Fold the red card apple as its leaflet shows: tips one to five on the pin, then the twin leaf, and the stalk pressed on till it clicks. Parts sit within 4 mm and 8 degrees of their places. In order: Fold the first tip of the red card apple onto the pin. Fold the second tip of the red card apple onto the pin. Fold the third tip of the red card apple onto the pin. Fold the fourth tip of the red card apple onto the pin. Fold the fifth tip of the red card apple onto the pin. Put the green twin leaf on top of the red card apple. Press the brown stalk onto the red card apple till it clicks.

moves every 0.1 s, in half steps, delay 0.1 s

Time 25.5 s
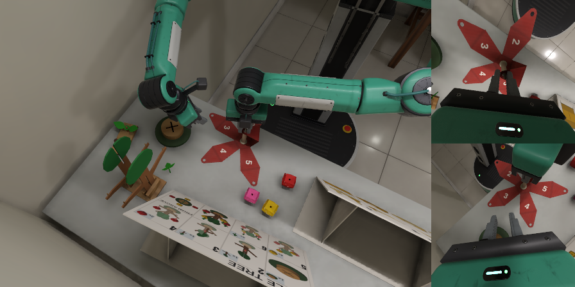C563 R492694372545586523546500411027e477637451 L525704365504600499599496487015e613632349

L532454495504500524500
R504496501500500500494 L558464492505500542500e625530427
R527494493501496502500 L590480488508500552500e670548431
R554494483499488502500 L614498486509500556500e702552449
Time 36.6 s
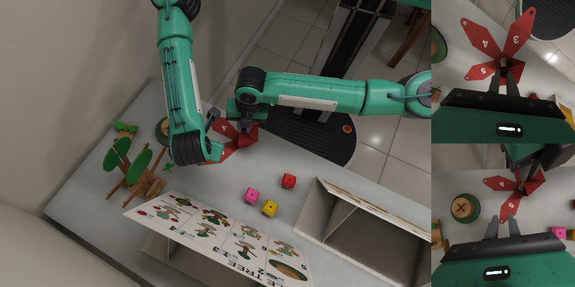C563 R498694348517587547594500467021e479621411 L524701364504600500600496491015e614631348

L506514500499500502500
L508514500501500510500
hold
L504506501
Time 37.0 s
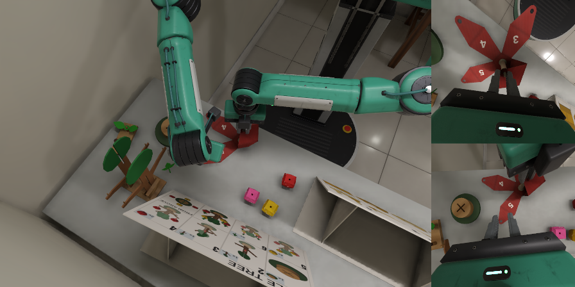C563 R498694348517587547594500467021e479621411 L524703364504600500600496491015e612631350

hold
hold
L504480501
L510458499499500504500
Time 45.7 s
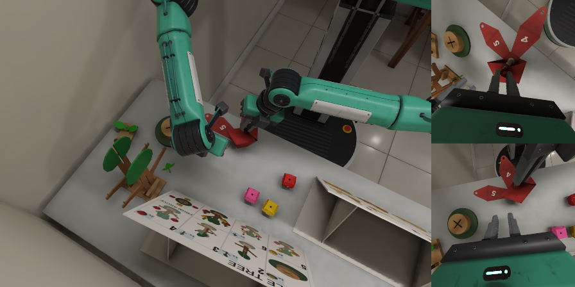C563 R501694351524586545589499455022e477623418 L525698363470595503595531492015e634641341

R474494482498478501500 L495502504497502474500
R495496495 L499502502497500480500
hold
R502498501501500502500 L502498501
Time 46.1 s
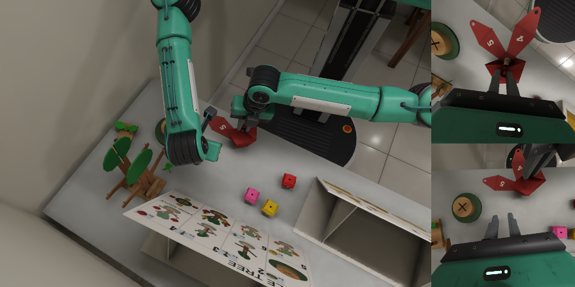C563 R496694348518587547594499467022e479621412 L523698364487599501599513491015e622635344

L502498499500500500500
L502498499
hold
hold
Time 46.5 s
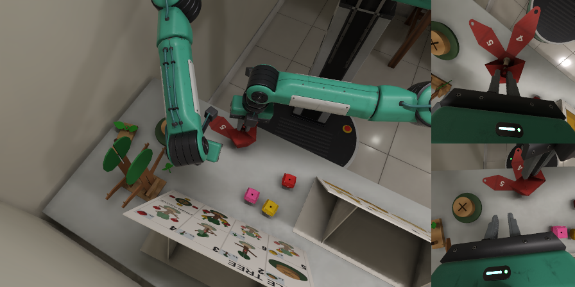C563 R496694348517586547594499467022e479621412 L523698363488599501599512491015e621635345

hold
hold
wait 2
Le494484491
L503500503e489468482
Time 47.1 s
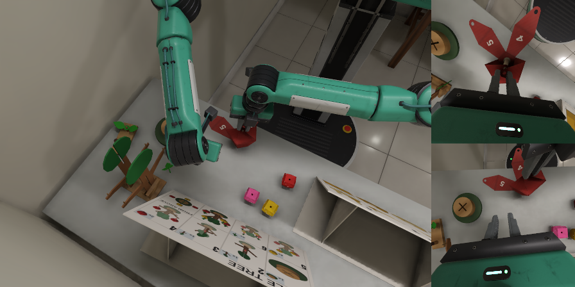C563 R496694348517586547594500467022e479621412 L523698364488599501599512491015e621635345

L502502501500500492500
L502508499498500471500
L501512502496500462500
L499512504498500476500
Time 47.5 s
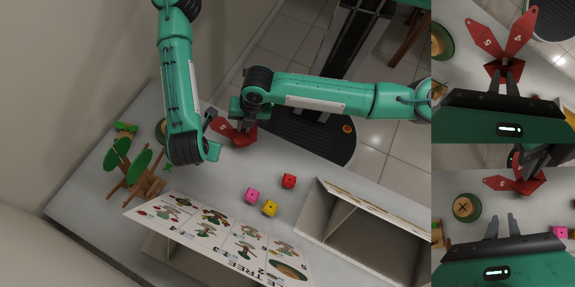C563 R496694348517586547594500467022e479621412 L524700363497600501600503491015e615629345

L501512502
L506514498500500506500
L506514500501500510500
L504510501
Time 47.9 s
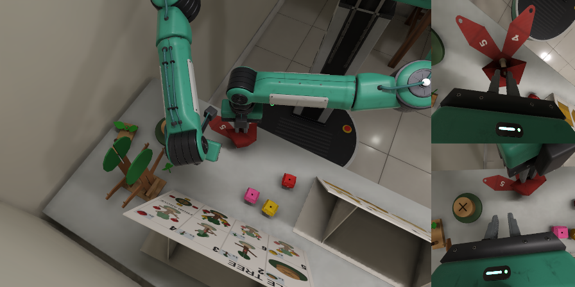C563 R496694348517587547594499467022e479621412 L523702364506600500599494491015e610628350

hold
hold
hold
L506478500
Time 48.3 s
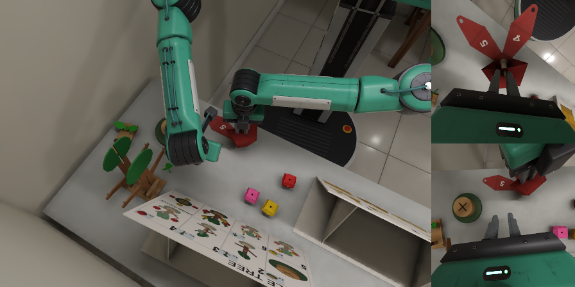C563 R496694348517586547594499467022e479621412 L523703364504600500600496491015e611629349

L510458499499500504500
L531456498502498522500e565510449
L555466495503498541500e619530426
R523496510500496500500e498496499 L587482493503500551500e662544425
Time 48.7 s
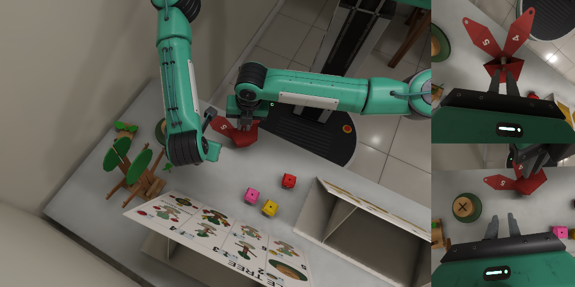C563 R496694348517586547594499467022e479621412 L525697364497600500600503492015e617629343

R549492522500488500500 L612498492506500554500e695552441
R572490534498478501500 L623516496506500554500
R589492546500468500500 L623532496505498555500
R592498556500458500500 L611550497506498559500
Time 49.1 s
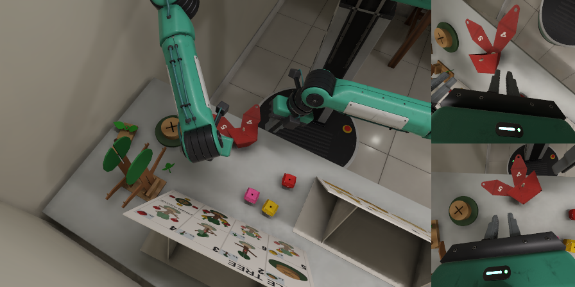C563 R505693352513587548597499476022e478621414 L547697362460591503591540493015e657639331

R589506559500448500500e508508492 L599566498507500562500
R563512549500452500500e505492482 L568562500505500555500e642546573
R529516531502462499500e504488482 L531552500503500543500e580544572
R507512517502476499500 L506534500501500527500e534532549
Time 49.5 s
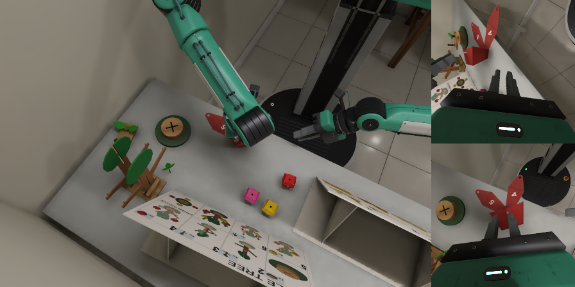C563 R523694363495587549599500510022e479622413 L567709361426567506567575495015e696649341

hold
hold
hold
R502498501
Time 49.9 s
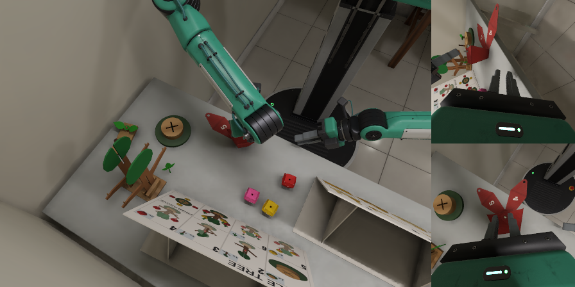C563 R524696365490587549598500521022e479621412 L568713361418558506557582496015e701654348

hold
hold
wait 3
L501500502
hold
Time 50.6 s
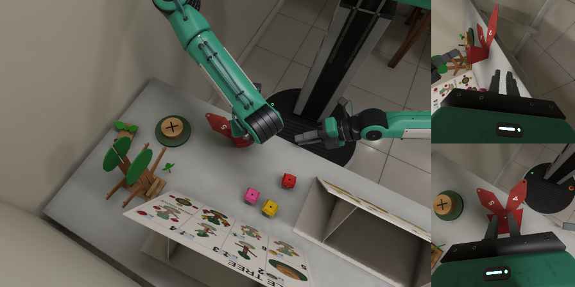C563 R524696365490587549598499521022e479621412 L568713361419558506558582496015e701654348

hold
R502516508 L501498502
R503534512498500501500
R505532511
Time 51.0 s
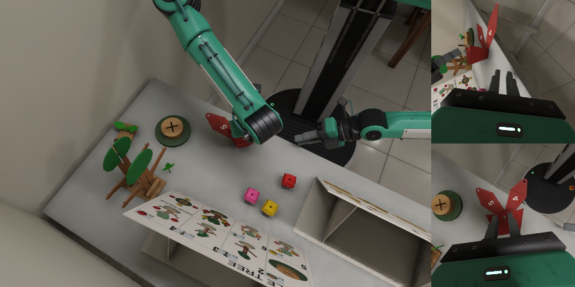C563 R524698366490587549598500521022e479622412 L568713361419558506558582496015e701654348

R504520505500502500494
hold
R501500502500500500484
hold
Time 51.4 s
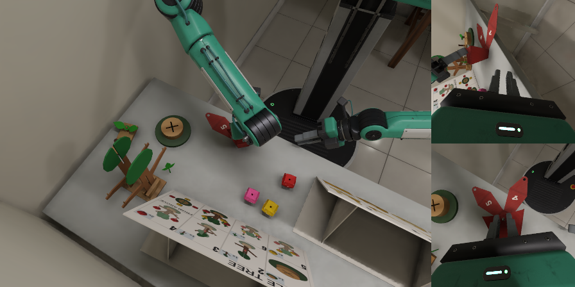C563 R524702367490587549598500520008e480624413 L568713361419558506558582496015e701654348

hold
R501500502
hold
hold
R502484501501516502500
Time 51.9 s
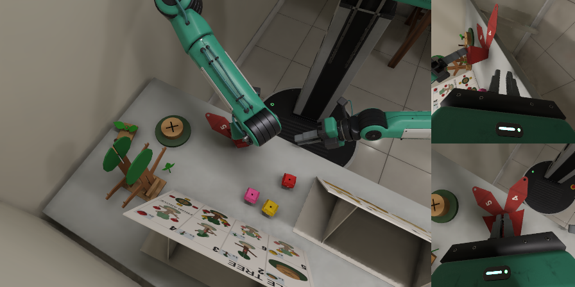C563 R524702367490587549598500520005e480624413 L568713361419558506558582496015e701654348

R502470501500536500500
R502470501498556501500
R503478503500572500500
R505488503499578498500e480500543
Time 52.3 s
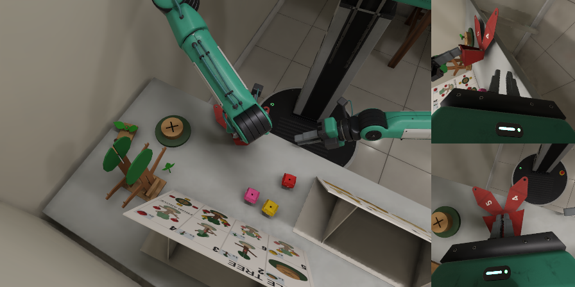C563 R525697367505587549599500489005e478624417 L568713361419558506557582496015e701654348

R504494501499580498500
R504498501500580500500
R504498499500576500500
R504498499499566498500
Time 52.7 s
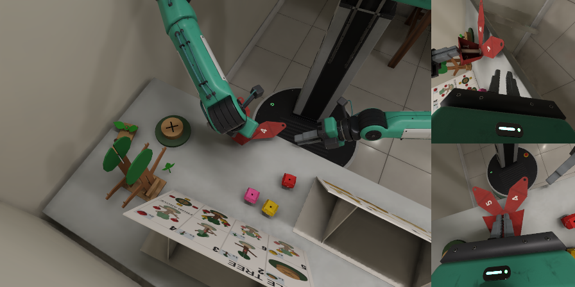C563 R525696367532587538575500434005e473624428 L568713361419558506558582496015e701654348

R502498499499550498500
R502498501500528500500
hold
hold
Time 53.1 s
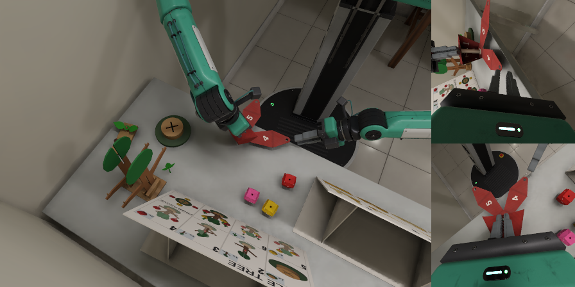C563 R525696366543586526551500414005e471624437 L568713361419558506558582496015e701654348

hold
L494498508500498500500
L485500512499496498500e486524526
L476510511499496498500e478530533
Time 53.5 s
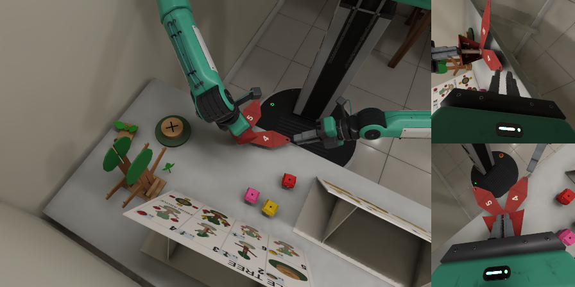C563 R525696366543587526551500414005e471624437 L566713362419558505558582496015e700654349

L471516506e472528528
L469510502e471524522
R502500499 L471498502
R502504499 L480486501
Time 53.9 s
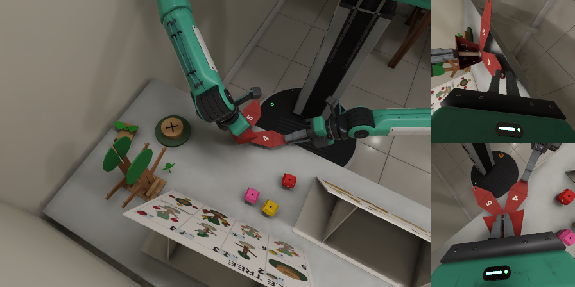C563 R525696366543587526552500414005e471624437 L560716363419559504558581497015e695661355

R502510501 L488476501
R502514501 L488462501501500502500
R502518501 L484452502501500504500
R501518502 L476450502499500504500
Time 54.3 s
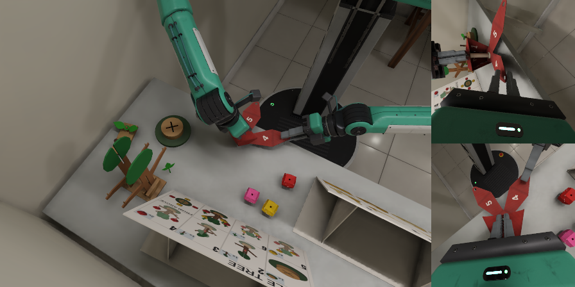C563 R525699366543586526552500414005e472625436 L556710363419558504558582497015e692661355

R501516502 L468452503499500504500
R502508501 L459452503500500506500
R502502501498500501500 L455452504
L449456503501500504500
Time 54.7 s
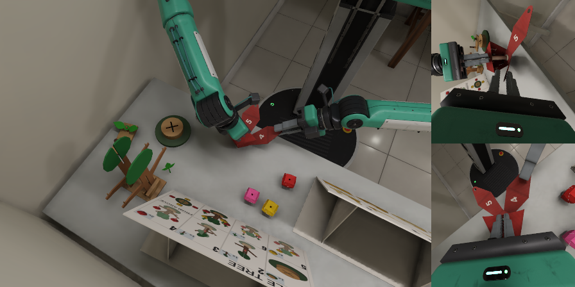C563 R525702366543587526552500414005e472627436 L548700363417555504555584497015e687661354

L443462505501500504500
L447474504500500500500
L457482503498500494500
L468492503498500484500
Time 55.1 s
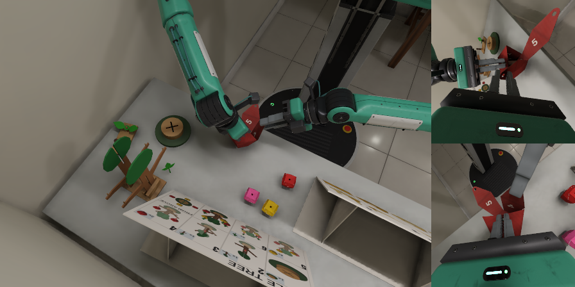C563 R525702366543587525552499414005e472627437 L536693364416555505555584497015e676662353

L474498503498500476500
L478502504499500473500e436470470
L480506503499500473500e438468469
L484508502499500475500e443474480
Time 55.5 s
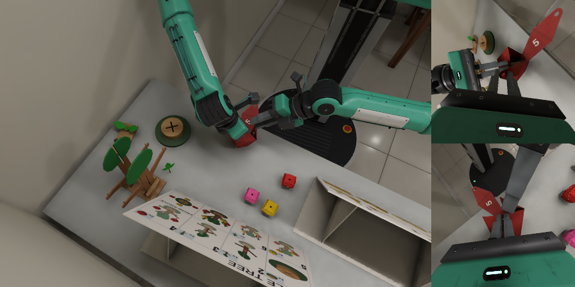C563 R525702366543587525552500414005e472626437 L530693364428569504569573496018e664658349

R506498500500500500514 L488510503499500480506
R506498500500500500511 L494508502499500488500
hold
hold
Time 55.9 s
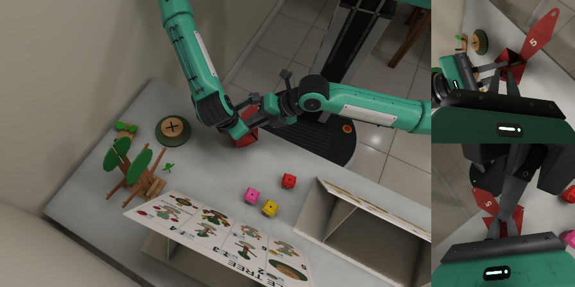C563 R525702366543587525552500414016e472626436 L528695364437578503577563496015e654654346

R501496502500500500506 L502498501500500500515
R495486497 L502500501499500496500
R485474492500498500500 L501500502500500492495
R466470480500486500500 L499500502500500485500
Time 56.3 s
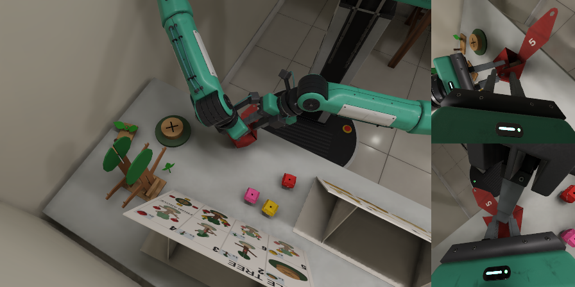C563 R524700366543587526552500414021e472626436 L528695364439579503579561496030e653654346

R446474469500470500500e502482454 L496502501499500480500
R438480463500456500500 L494506502497500474500
R438482463500448500500 L492506502497500468500
R435484460501444502500 L493504504499500465500
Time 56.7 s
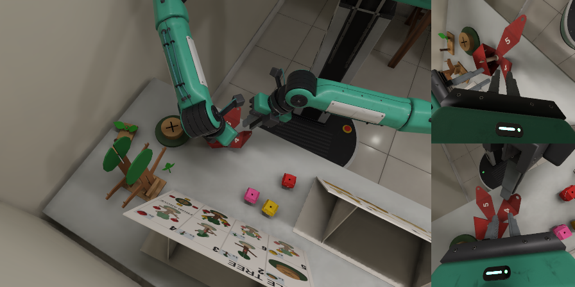C563 R512695359536587535571499430021e472623429 L526696365453588502588547495015e645650345

R432486456501444502500 L493504504498500463500
R440488460501452502500 L494506502498500463500
R452492468501462502500 L494506502497500466500
R472494481499478502500 L495502504498500471500
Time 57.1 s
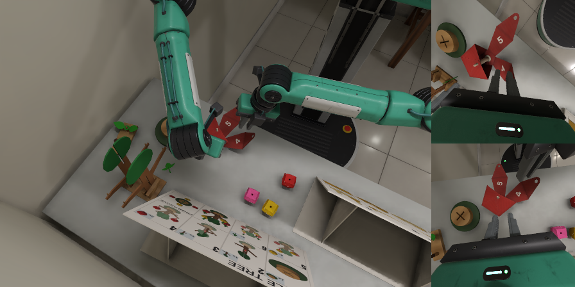C563 R498693350520586546592499462021e476620415 L524698365478598502598522495015e630643346

L497500503499500480500
L501500502499500490500
hold
hold
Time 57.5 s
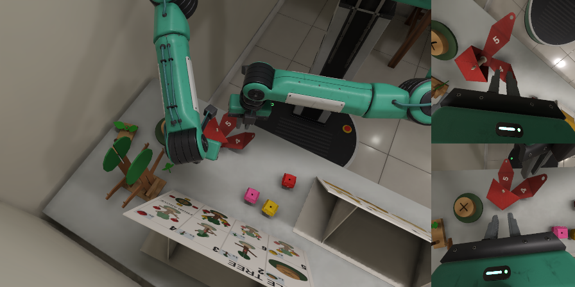C563 R496693348516587547595500467021e478619412 L523698365491600501599509495015e620638349

hold
hold
hold
hold
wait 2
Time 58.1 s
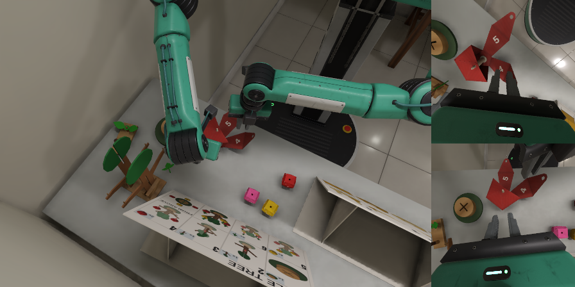C563 R496693348516587547594500467021e478619412 L523698365491600501599509495015e620638349

hold
R502498501
L504498501
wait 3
L508486500
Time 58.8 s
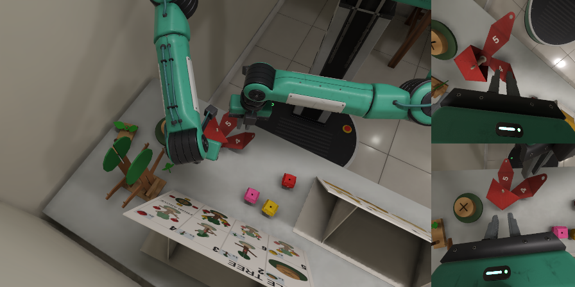C563 R496693348516587547594500467021e478619412 L523698365491600501599509495015e620639349

L515472500
L523462500e513498486
L529456500e519498485
L535454499e523496479
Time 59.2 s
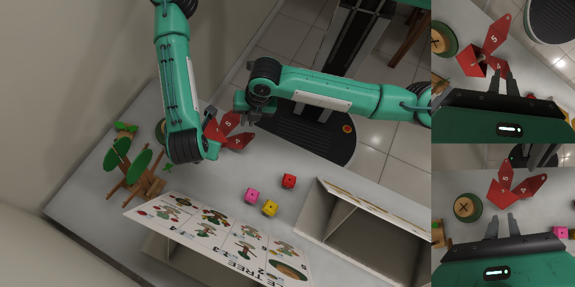C563 R496693348516587547594500467021e478619412 L527693365491600501599509495015e623638347

L539454498499500502500
L549466497500500516500
L557480497501500535500
L579494495503500551500e655552474
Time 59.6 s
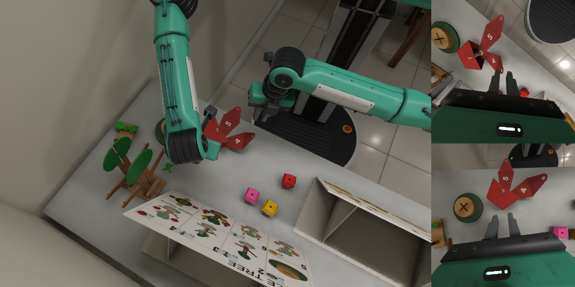C563 R496693348516587547594500467021e478619412 L535684364482598501598518495015e632639341

L596500495504500559500e694558491
L604512494504500561500e710552511
L598522496503500555500e699536531
L578524497503502541500e655520535
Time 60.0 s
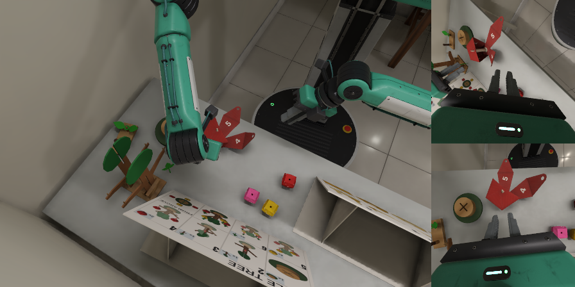C563 R496693348516587547594500467021e478618412 L555686363443582503582557496015e671650338

L553518498502502529500e603506528
L527512499500500515500
hold
hold
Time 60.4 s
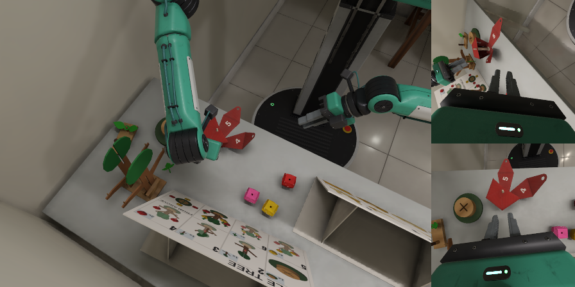C563 R496693348516587547594500467021e478619412 L565689362429571504571571496015e695652344

hold
hold
R513494525500518500500
R524492549500538500500
R529496562500556500500e466500580
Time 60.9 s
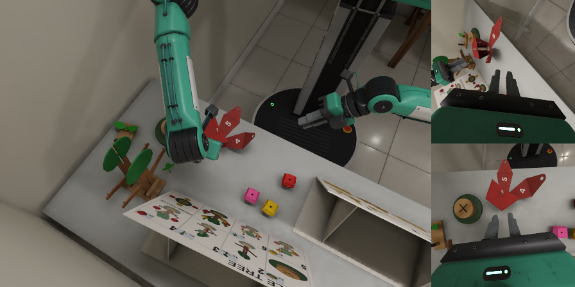C563 R497693350519587546593500462021e477619414 L565689362430571504571571496015e695653345

R531500562500566500500
R528510550501572498500
R522518534501572498500
R512520515500558500500
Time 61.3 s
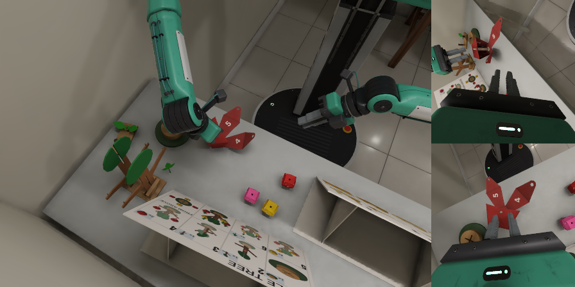C563 R503693362537587533566500425021e470619433 L565689362430571504571570496015e695652345

R507516504500540500500
R506508500499520498500
hold
R502498501500500500500
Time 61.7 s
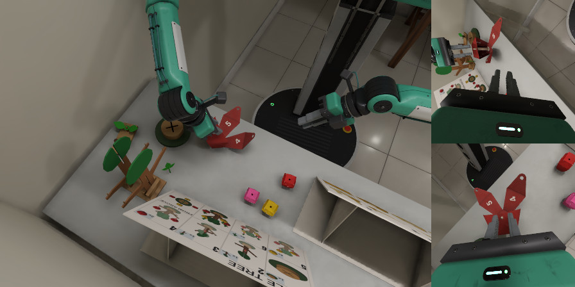C563 R504697364546587520539500408021e468620441 L565689362430571504571570496015e695652345

hold
hold
R505502509
R506508515
R505514511
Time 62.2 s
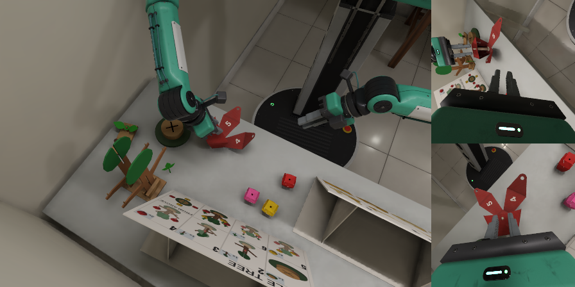C563 R505698365546586520539500408021e468620442 L565689362430571504571570496015e695652345

R504516505
R502516501
R502514499500500500494
hold
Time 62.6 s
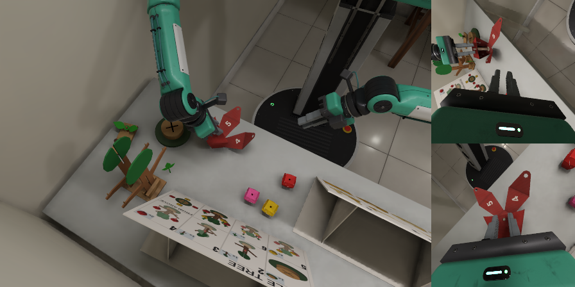C563 R505702366546586520539500408021e469622442 L565689362430571504571570496015e695652345

hold
hold
R501500504501500502484
hold
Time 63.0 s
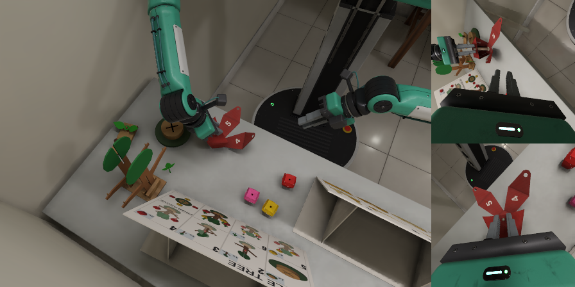C563 R505702366546586520539500408009e469622442 L565689362430571504571570496015e695652345

hold
hold
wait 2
R521496501500496500500
R544492502500492500500
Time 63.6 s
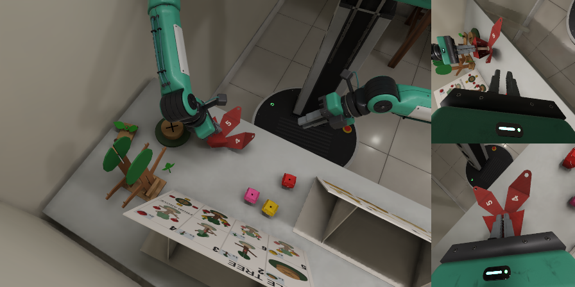C563 R505702366546587520539500408005e469622442 L565689362430571504571570496015e695652345

R571490503500488500500e505504480
R584490504500486500500 L502502501501500502500
R580492503500486500500 L500520500501500510500
R561498504500488500500 L495536497501502518500
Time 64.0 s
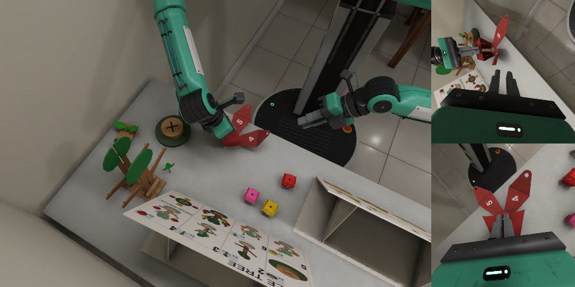C563 R518701366544587524546500411005e470623439 L565690362429571504571571496015e695653345

R536504503 L483530498502502522500
R513510501 L473516499503502520500
L479504499501502512500
L492500502
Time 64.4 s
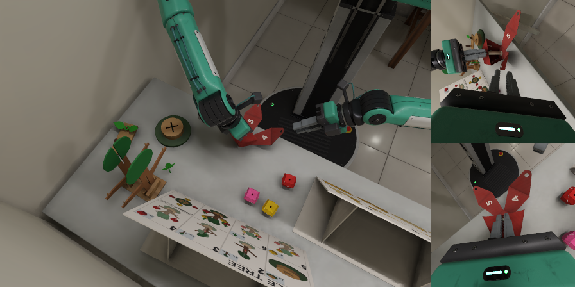C563 R526702367543587526551500414005e472626436 L561696362420560506560580496015e697655348

R501500502
hold
hold
hold
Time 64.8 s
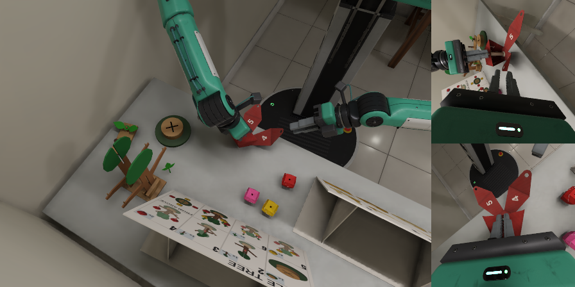C563 R526702367543587526551500414005e472626436 L560696362419558506558581496015e697656349

L486510502500502500500
L472522503
L468524505500502500500
L470518504
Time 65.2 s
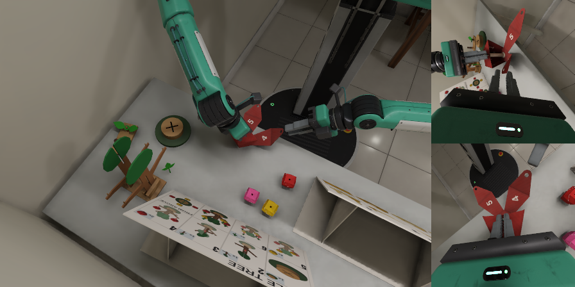C563 R526702367543586526551500414005e472626436 L556699362419558507558581495015e693656349

L466500503499500498500
L458480505499500496500
L452470507498500494500
L448468506
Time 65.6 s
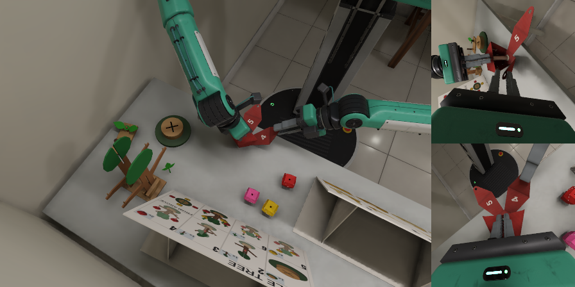C563 R526702367543587526551500414005e472626436 L547698363420560507560580495015e685658348

L443470505500500500500
L441474506501500502500
L456488506499500498500
L474498503499500488500
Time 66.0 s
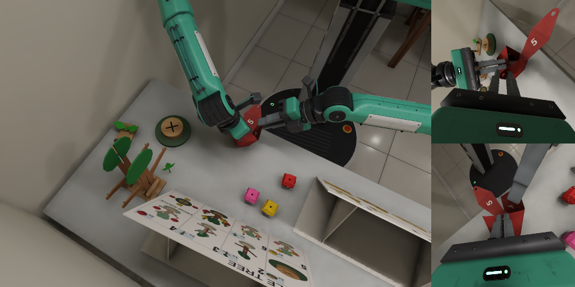C563 R526702367543587526551500414005e472626436 L535693364421561507561579495017e672658347

L482504503499500480500
L483506505498500476500
L485510504498500476500
R502500501500500500514 L488510503499500480506
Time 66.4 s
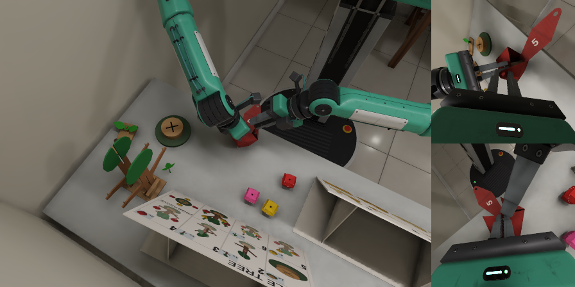C563 R526702367543587526551500414005e472626436 L530693364432573506572569494019e661655345

R502500501500500500511 L495508504499500488500
hold
hold
R502498501500500500506
